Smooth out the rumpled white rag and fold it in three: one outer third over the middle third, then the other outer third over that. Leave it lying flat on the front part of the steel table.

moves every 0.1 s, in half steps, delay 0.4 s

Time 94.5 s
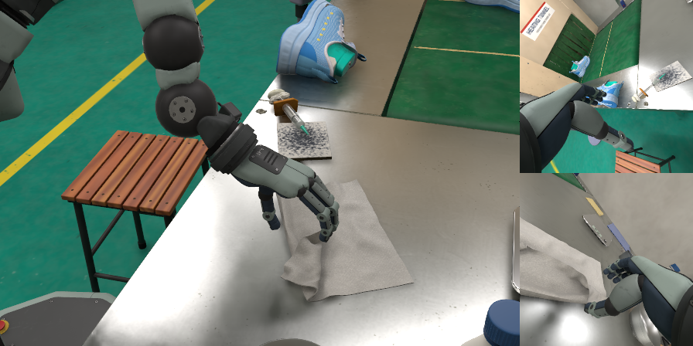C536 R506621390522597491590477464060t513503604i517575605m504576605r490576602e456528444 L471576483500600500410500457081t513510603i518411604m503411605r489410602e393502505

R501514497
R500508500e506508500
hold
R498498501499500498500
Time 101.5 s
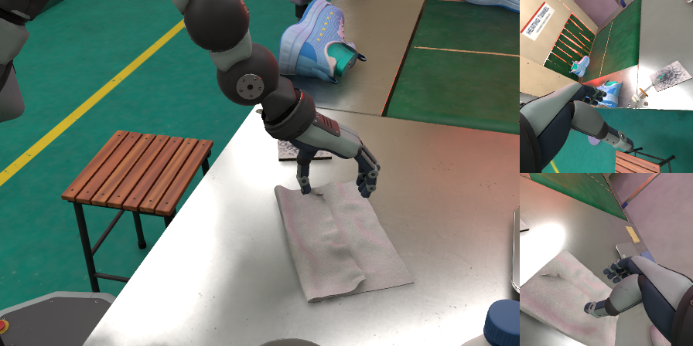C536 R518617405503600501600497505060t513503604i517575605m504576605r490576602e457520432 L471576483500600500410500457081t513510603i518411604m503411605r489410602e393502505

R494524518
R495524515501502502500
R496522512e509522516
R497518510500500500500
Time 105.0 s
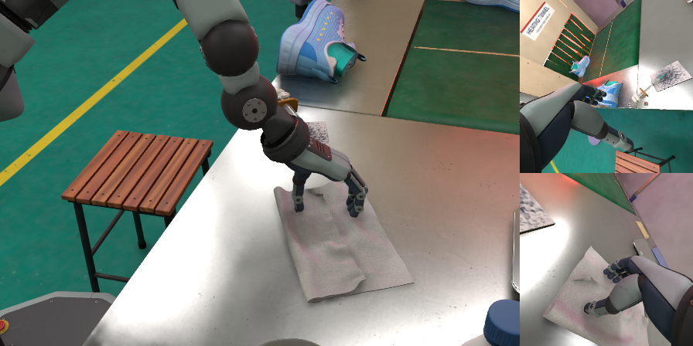C536 R516632413501600500600499502060t512503605i517575605m504575605r490576602e460531441 L471576483500600500410500457081t513510603i518411604m503411605r489410602e393502505

R489502500t501494498m499505500r500502500
hold
Rt500501500
Rt500504501
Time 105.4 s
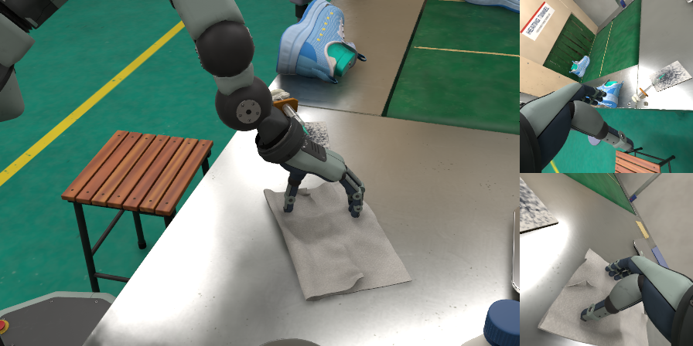C536 R514632413501600500600499502079t512493604i517585605m504584605r490585602e460531442 L471576483500600500410500457081t513510603i518411604m503411605r489410602e393502505

Rt500504502
hold
Rt500503501m500499500
R498496501
R497488499t499503500
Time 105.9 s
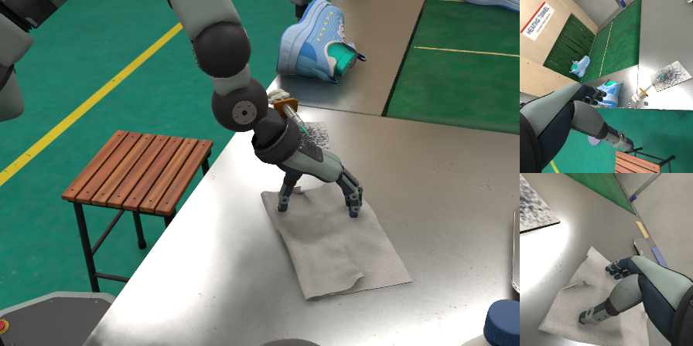C536 R514632413501600500600499502080t513490603i517585605m503588605r490586602e460530442 L471576483500600500410500457081t513510603i518411604m503411605r489410602e393502505

R497480499t499502500m500498500
R496474500t499500500
R496474502t500499500
R496484502
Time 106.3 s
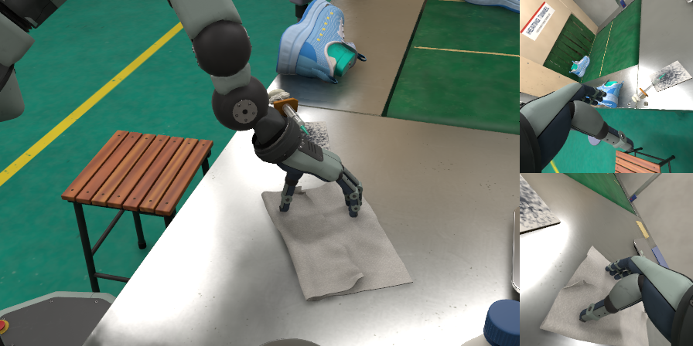C536 R513632413501600500600499502080t513493604i517585605m503587605r490586602e460530442 L471576483500600500410500457081t513510603i518411604m503411605r489410602e393502505

hold
hold
R499498498m500499500
R501494491500498500500t500505500i500495500m500495500r500497500
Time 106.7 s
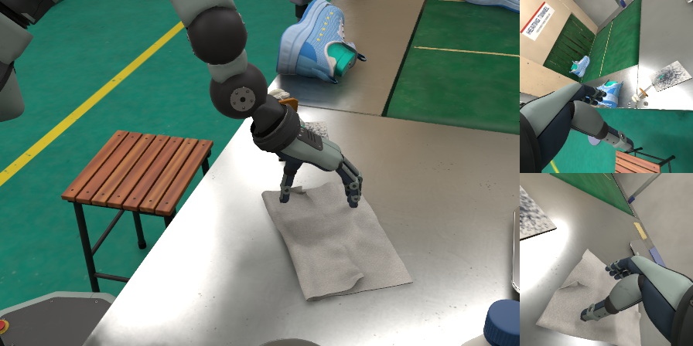C536 R513627413501600500600499502079t512494604i517585605m503586605r490586602e457527441 L471576483500600500410500457081t513510603i518411604m503411605r489410602e393502504

R503490481500496500500t500506500i500494500m500494500r500493500
R506486472499494498500t500506500m500494500r500490500
R507486465500492500500t500506500i500495500m500494500r500495500
R509486459500492500500i500498500m500498500r500496500
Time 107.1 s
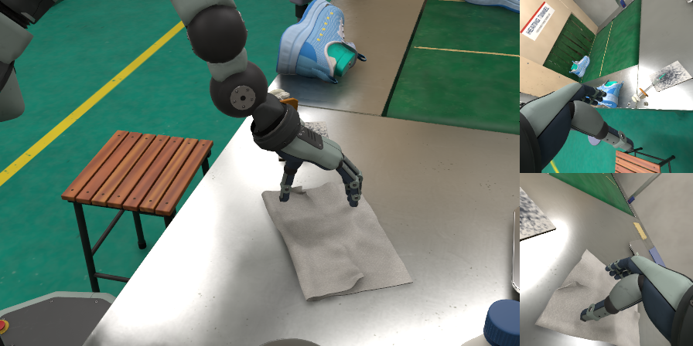C536 R513627413501600500600499502079t512493604i517585605m503585605r490586602e457527441 L471576483500600500410500457081t513510603i518411604m503411605r489410602e393502505

R513488458500492500500t500509500i500494500m500497500
R512492456500490500500t500502500i500499500m500499500
R513496452500490500500t500499500i500499500m500498500
R511500452500492500500t500497500
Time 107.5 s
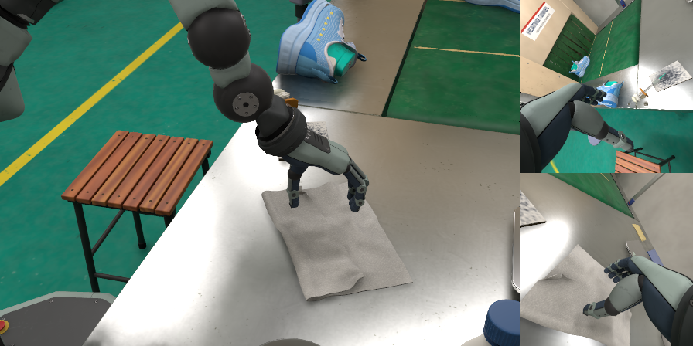C536 R515625406501600500600499507064t513501604i517578605m503578605r490578602e459525435 L471576483500600500410500457081t513510603i518411604m503411605r489410602e393502505

R509502453499494498500
R509504458499494498500
R507504460500494500500
R506504467500496500500
